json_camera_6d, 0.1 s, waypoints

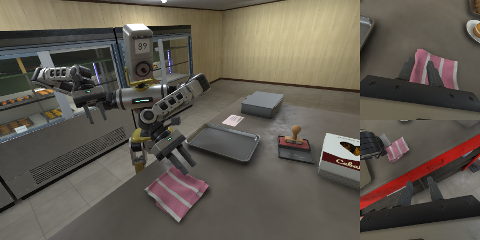R -310 -6 644, 44 87 -23, -84 31 -45, 36. L 27 152 553, 66 74 -14, -59 40 -70, 34. Camera 445, -8 -89 -44
{"right": {"position": [-0.310, -0.006, 0.644], "rotation": [0.321, -0.389, -0.863, -0.840, 0.305, -0.449], "gripper": 0.036}, "left": {"position": [0.027, 0.152, 0.553], "rotation": [0.460, -0.546, -0.700, -0.592, 0.399, -0.700], "gripper": 0.034}}

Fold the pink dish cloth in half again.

{"right": {"position": [-0.310, -0.006, 0.644], "rotation": [0.322, -0.392, -0.862, -0.838, 0.306, -0.452], "gripper": 0.036}, "left": {"position": [0.028, 0.152, 0.554], "rotation": [0.459, -0.546, -0.701, -0.591, 0.402, -0.699], "gripper": 0.034}}
